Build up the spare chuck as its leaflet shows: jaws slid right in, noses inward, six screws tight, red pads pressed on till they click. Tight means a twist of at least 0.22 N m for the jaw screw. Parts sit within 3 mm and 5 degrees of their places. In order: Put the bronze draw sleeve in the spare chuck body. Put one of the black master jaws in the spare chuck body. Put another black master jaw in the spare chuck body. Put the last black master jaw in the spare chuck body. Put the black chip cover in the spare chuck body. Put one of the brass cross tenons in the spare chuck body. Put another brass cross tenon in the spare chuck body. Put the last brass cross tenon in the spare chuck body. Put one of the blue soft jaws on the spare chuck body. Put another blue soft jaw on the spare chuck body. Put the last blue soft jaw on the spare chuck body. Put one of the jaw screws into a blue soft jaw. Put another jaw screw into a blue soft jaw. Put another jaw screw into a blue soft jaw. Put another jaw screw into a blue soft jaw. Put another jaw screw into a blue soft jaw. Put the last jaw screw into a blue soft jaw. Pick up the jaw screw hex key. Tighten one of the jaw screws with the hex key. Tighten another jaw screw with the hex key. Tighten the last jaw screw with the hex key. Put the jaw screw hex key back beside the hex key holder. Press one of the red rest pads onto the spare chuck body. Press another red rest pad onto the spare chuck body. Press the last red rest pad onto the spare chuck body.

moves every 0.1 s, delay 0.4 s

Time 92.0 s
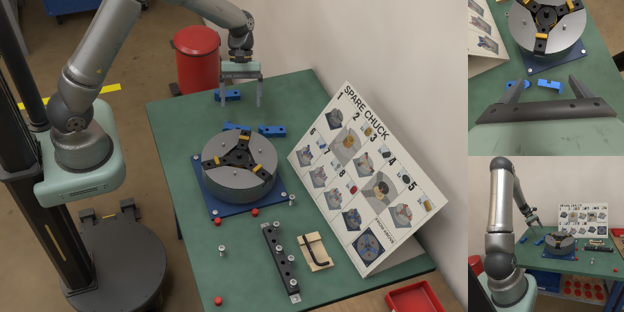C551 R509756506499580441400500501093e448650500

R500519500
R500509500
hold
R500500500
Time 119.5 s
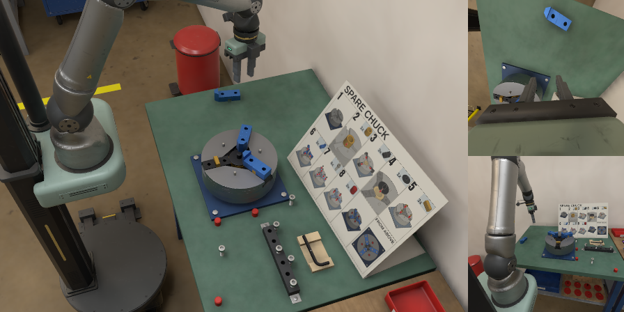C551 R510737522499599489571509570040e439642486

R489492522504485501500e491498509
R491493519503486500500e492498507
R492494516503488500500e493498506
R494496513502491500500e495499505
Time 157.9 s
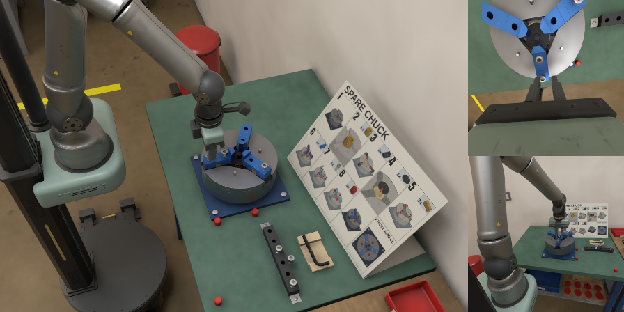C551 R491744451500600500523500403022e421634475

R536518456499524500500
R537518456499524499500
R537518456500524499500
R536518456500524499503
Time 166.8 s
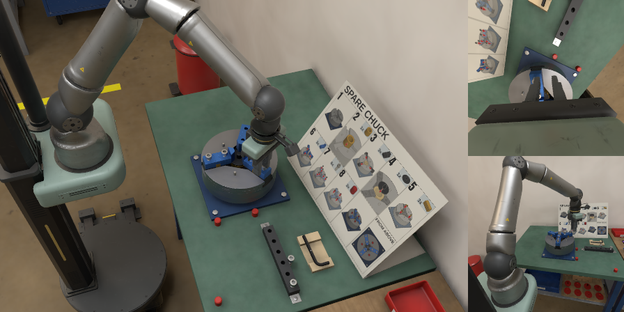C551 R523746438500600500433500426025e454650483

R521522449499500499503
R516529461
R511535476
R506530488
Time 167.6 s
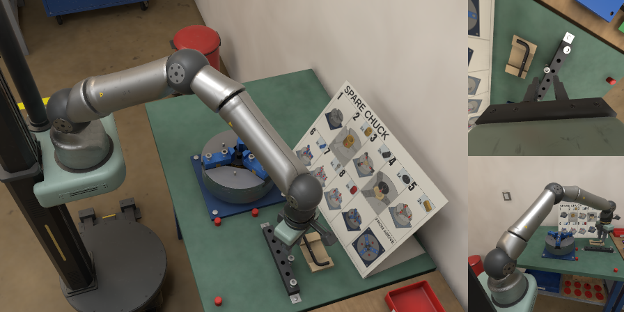C551 R540768394500600500433500426028e480681454

hold
hold
hold
hold
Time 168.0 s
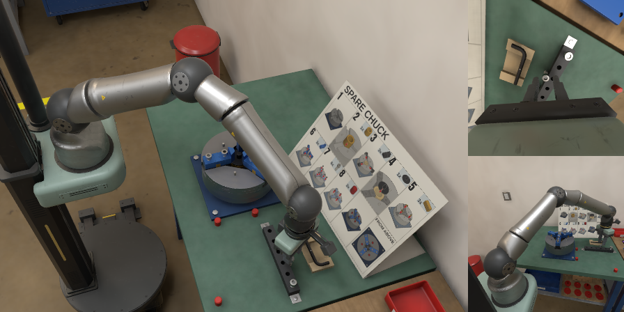C551 R541772394500600500433500426028e480682454

R500505500
R500510500
R500512500
R500510500
hold
R500502500
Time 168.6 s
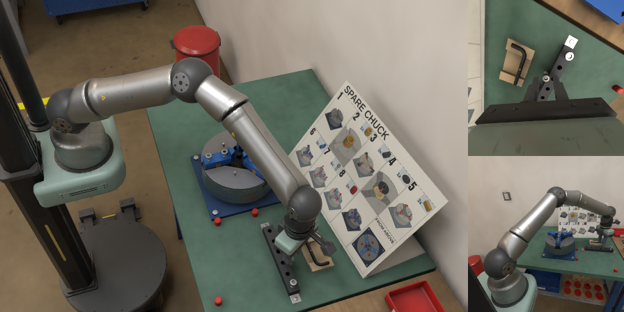C551 R541774394500600500433500426028e481683454

R500500500500500500472
hold
hold
hold
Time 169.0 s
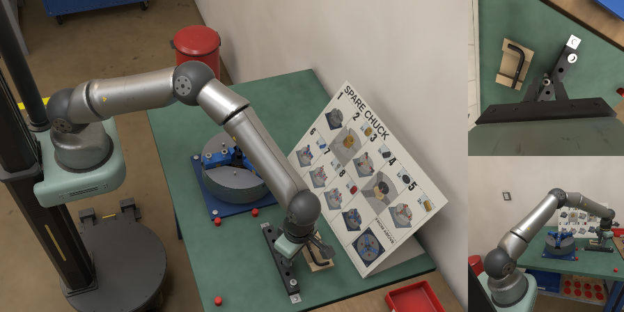C551 R541776394500600500433500426028e481684453

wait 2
R500491500
R500480500
R500463501
R499450504
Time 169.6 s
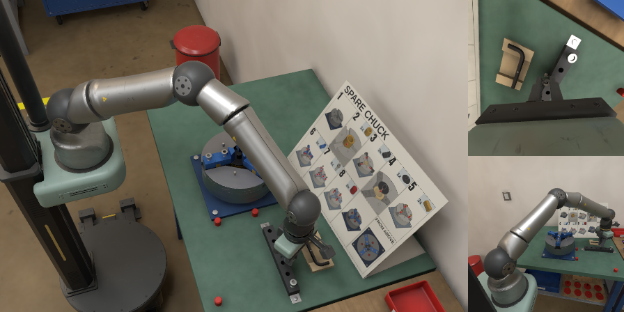C551 R541776394500600500433500426015e481684453

R495445514e486473515
R492448526e483469524
R487461541e479466533
R483474552e476466538
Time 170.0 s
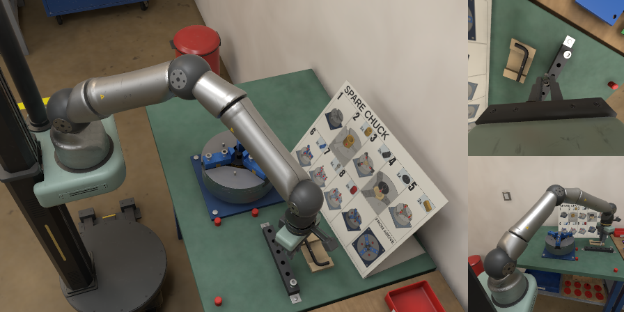C551 R540762395500600500433500426015e477677455

R482484558e473469539
R481489560e471472537
R481491560e469475534
R481490560
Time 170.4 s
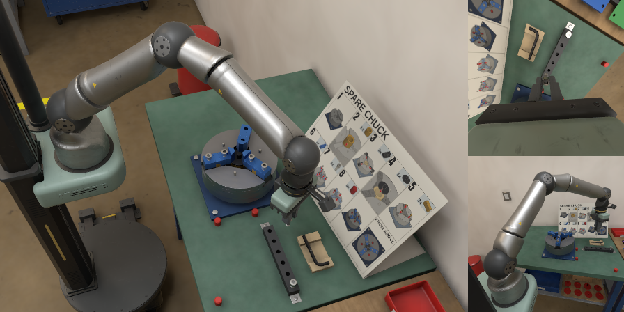C551 R535744411501600500433500426015e468662468

R481490560
R481490559
R481491559
R481491559
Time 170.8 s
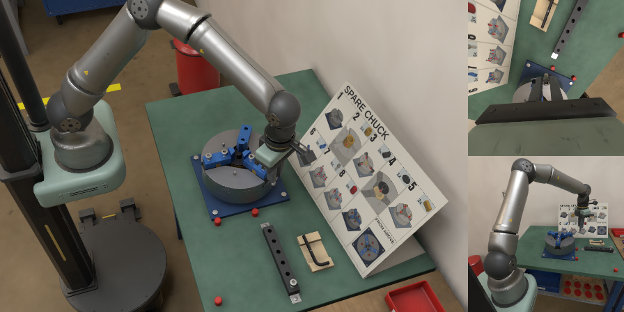C551 R527739438500600500433500426015e455651483

R482492557
R484497551e476492512
R488511539
R492523528
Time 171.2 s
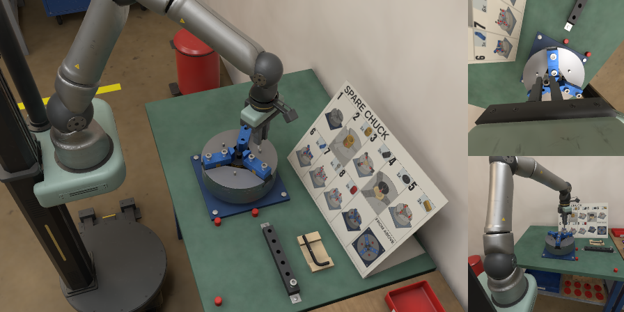C551 R519735464500600499433500426015e439643492

R496524514
R498517505
R500509500
hold
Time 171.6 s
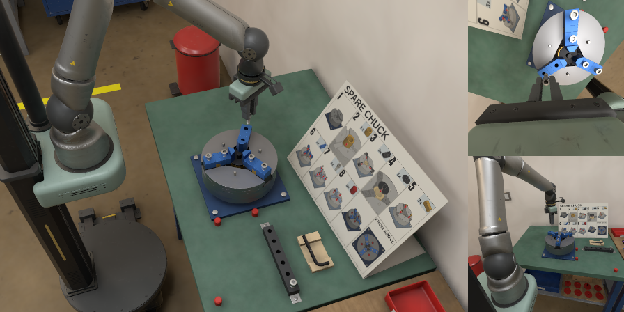C551 R513739482500600500433500426015e433641497

R500500500
hold
hold
hold
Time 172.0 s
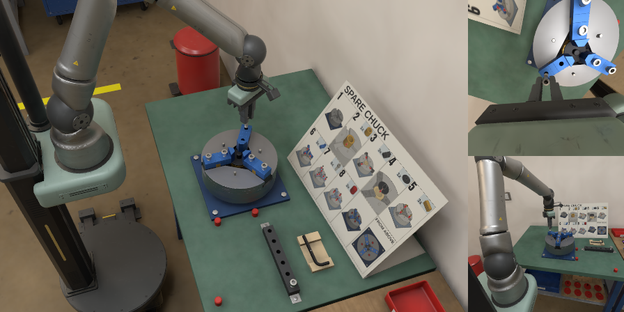C551 R513744483500600500433500426015e435642498

hold
R500501500
R500503500
R500505500
R500506500
R500506500
R500505500
R500505500
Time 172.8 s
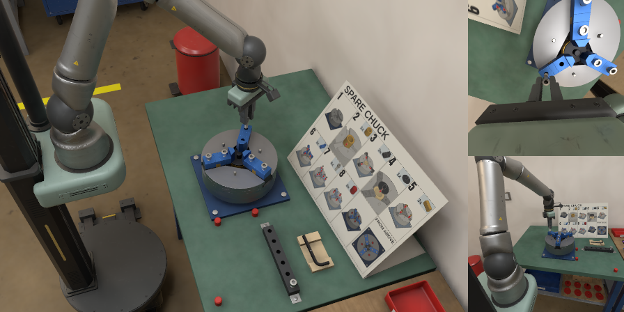C551 R513745483500600500433500426015e435643498

R500506500
R500506500
R500505500
R500505500
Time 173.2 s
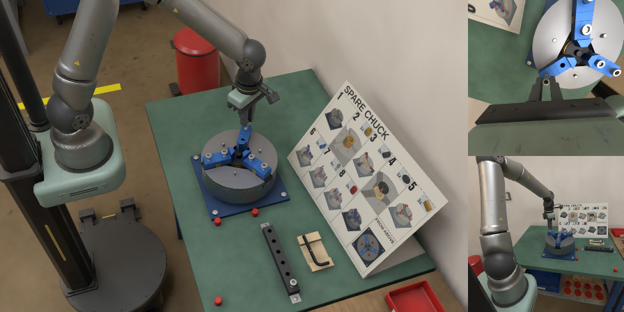C551 R513748483500600500433500426015e436643499

R500505500
R500504500
hold
R500501500
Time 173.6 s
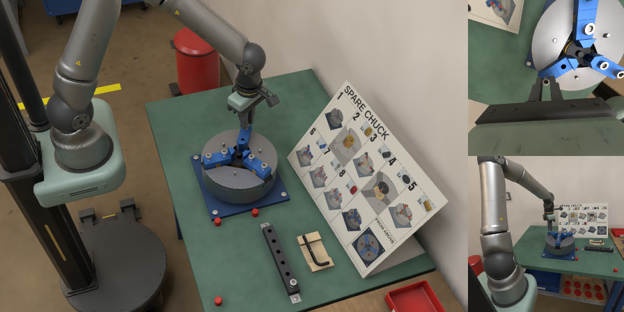C551 R513750483500600500433500426015e437644499

hold
hold
R500501500500500500510
R500501500500500500507
hold
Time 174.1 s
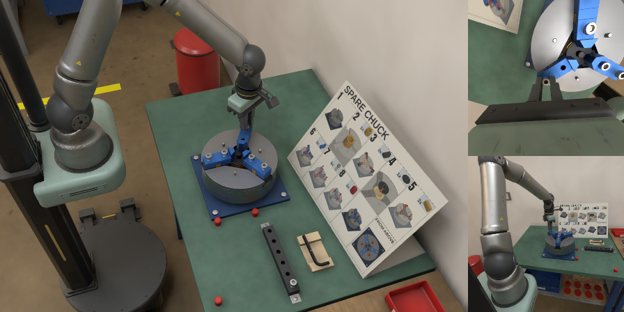C551 R513751483500600500433500426015e438644499

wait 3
R500492500
R501484498
R504479487
R507480475
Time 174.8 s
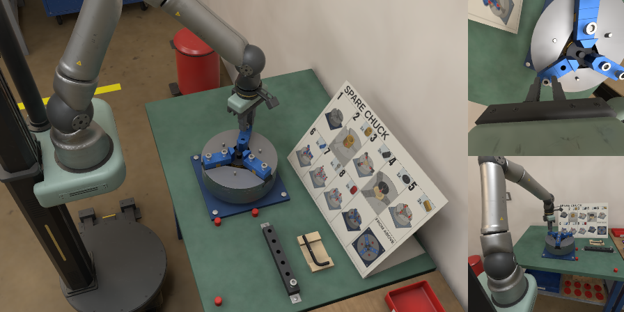C551 R513751483500600500433500426022e438644499

R510489462
R512500453500500500503
R515506446
R516506442e529513486
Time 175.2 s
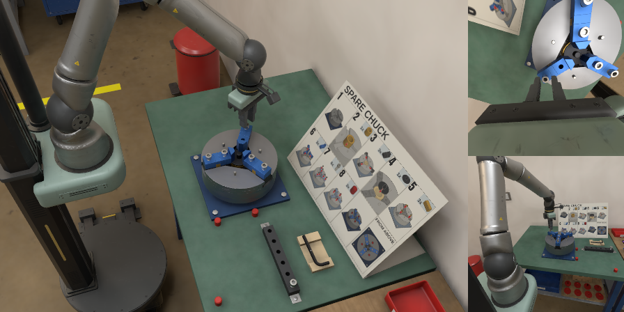C551 R514745481500600500433500426022e436643497

R516506441e530515484
R516506442e530516479
R516506441e530518475
R515506441e529519472
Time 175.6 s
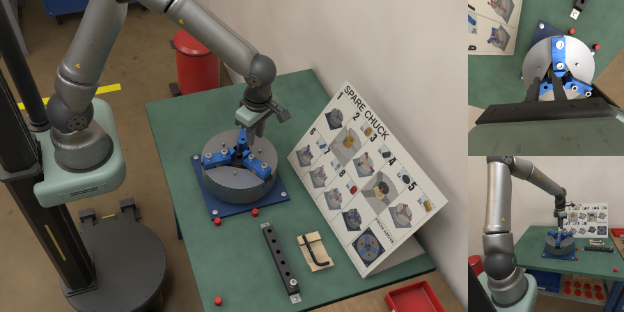C551 R520744458500600500433500426025e447647490

R515506442e527521469
R516506442500500499503e526524466
R516506441
R516506441
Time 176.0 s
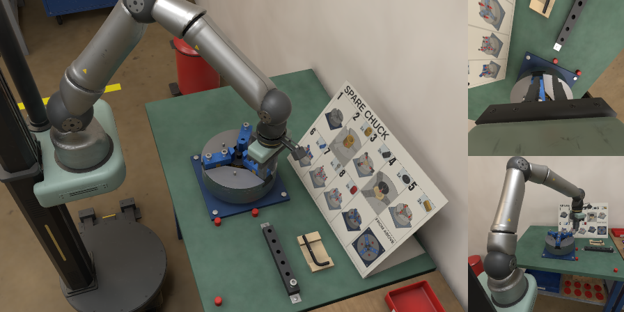C551 R527746432500600500433500426025e460655479

R516508442
R515511444
R513519452
R511529460
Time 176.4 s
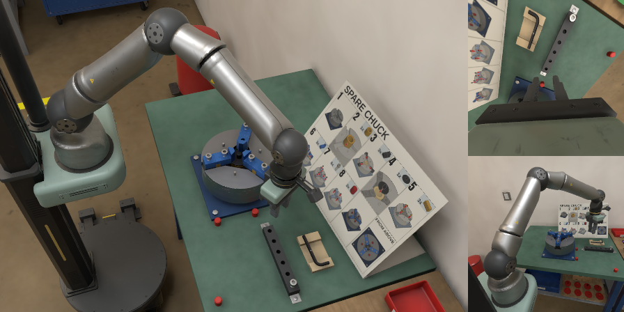C551 R533749406500600500433500426028e471666462

R508536475
R504537487
R502528496
R501518499
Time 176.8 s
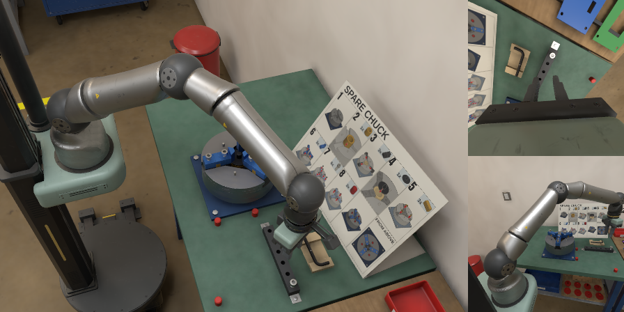C551 R539756383500600500433500426028e477682444

R500508500
hold
hold
hold
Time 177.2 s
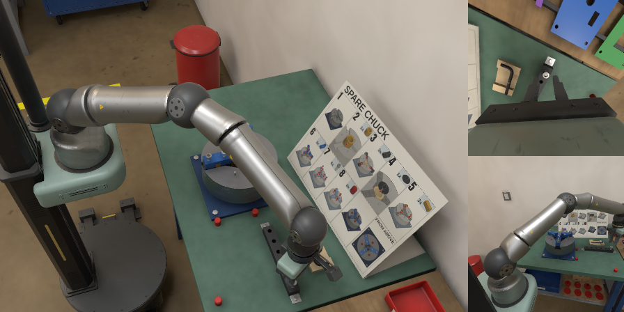C551 R541769377500600500433500426028e480689440

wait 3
R500506500
R499511500
R499512501
R500508501
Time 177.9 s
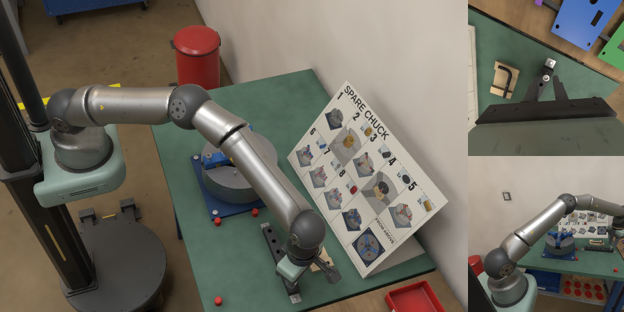C551 R541771377500600500433500426028e480690440

R501505500
hold
R500500500
R500500501500500500472
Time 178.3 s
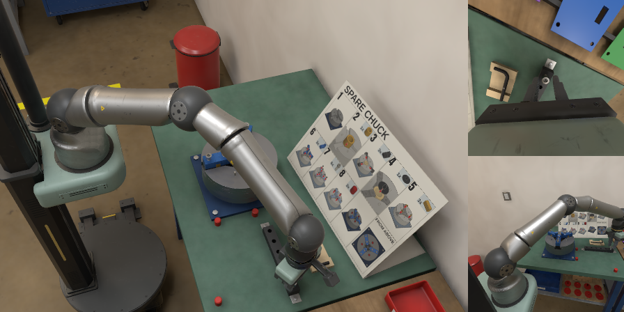C551 R541775378500600500433500426028e480691440

hold
R500500500
hold
hold
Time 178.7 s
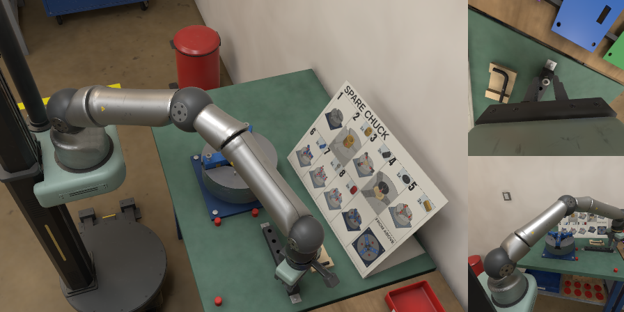C551 R541775377500600500433500426028e480691440

hold
R500491500e501499503
R500480501
R498465506500502500500
R495454512500505501500
R491457528500509501500
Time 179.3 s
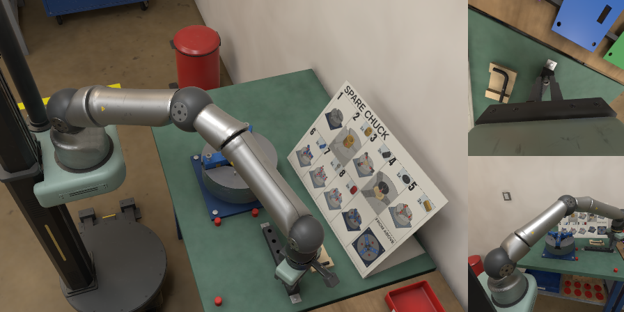C551 R541776378500600500433500426015e480691440

R487467543500513500500
R483476553500516500500
R480482557500518501500e483464551
R481485558500519501500e481469550
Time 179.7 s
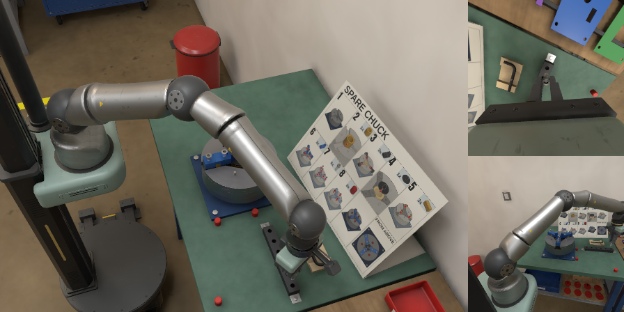C551 R539759382500600500429500430015e477680448

R481485559500519501500e476472546
R480485558500518501500e472474542
R481485559501518500500e470477540
R482486559501519500500e468479537
